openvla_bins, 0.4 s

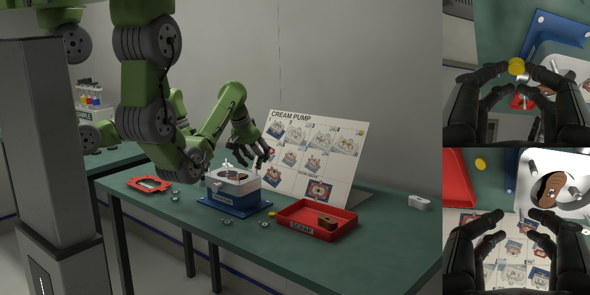R 109 44 1400, 31 79 54, -78 -12 62, 33, tips 18 -25 147, 18 25 147, -18 24 146, -18 -25 147. L -72 76 1426, 38 92 6, 55 -28 79, 19, tips 18 18 147, 18 -18 147, -18 -10 144, -18 9 144. Base. Camera 1465, -7 -96 -29

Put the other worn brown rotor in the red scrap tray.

96 137 158 129 152 135 67 128 128 128 128 128 128 128 128 128 128 128 128 104 172 138 131 184 144 8 128 127 128 128 130 127 128 130 127 128 126 127 128 128 128
